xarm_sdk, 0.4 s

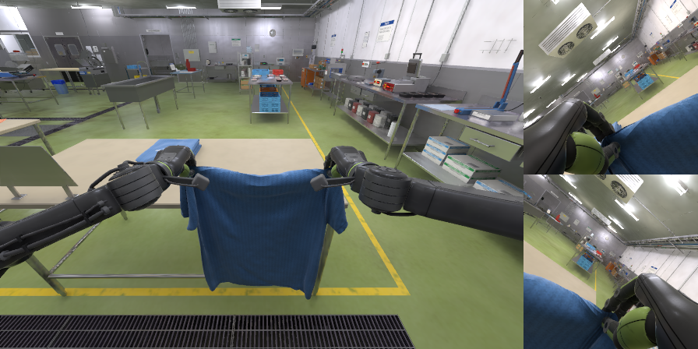R 591 -193 1069, 62 0 -78, 78 0 62, 0, tips 16 46 121, 23 59 126, 4 58 125, -13 52 122, -28 54 110. L 593 198 1069, 62 0 -79, -79 1 -62, 0, tips 17 -46 121, 19 -62 126, 5 -57 125, -12 -53 122, -28 -56 109. Base. Head 0 31. Camera 113 0 1354, 85 0 -52, 0 -100 0
right.set_servo_cartesian([591.0, -192.7, 1069.0, 141.7, -0.1, 89.8])
right.set_gripper_position(0)
right.move_thumb(16.4, 46.1, 121.4)
right.move_index(22.7, 58.9, 126.1)
right.move_middle(3.9, 57.6, 125.0)
right.move_ring(-12.5, 51.8, 121.7)
right.move_little(-28.0, 53.8, 109.5)
left.set_servo_cartesian([593.3, 198.4, 1069.2, -141.8, 0.2, -90.2])
left.set_gripper_position(0)
left.move_thumb(17.3, -46.4, 121.3)
left.move_index(19.5, -62.2, 125.8)
left.move_middle(4.7, -57.3, 124.8)
left.move_ring(-12.3, -53.5, 121.7)
left.move_little(-28.0, -55.7, 109.4)
base.move(0.0, 0.0, 0.0)
head.move(-0.1, 31.4)

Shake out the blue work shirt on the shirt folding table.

right.set_servo_cartesian([592.8, -192.8, 1069.9, 141.7, -0.1, 89.8])
right.set_gripper_position(2)
right.move_thumb(18.6, 69.1, 108.9)
right.move_index(20.0, 40.1, 118.4)
right.move_middle(4.1, 50.2, 121.7)
right.move_ring(-12.5, 52.3, 121.8)
right.move_little(-27.9, 54.3, 109.5)
left.set_servo_cartesian([593.7, 198.5, 1069.8, -141.8, 0.2, -90.2])
left.move_thumb(18.9, -67.9, 110.1)
left.move_index(19.6, -42.7, 118.2)
left.move_middle(4.4, -51.1, 122.0)
left.move_ring(-12.3, -54.3, 121.7)
base.move(-0.1, 0.0, 0.0)
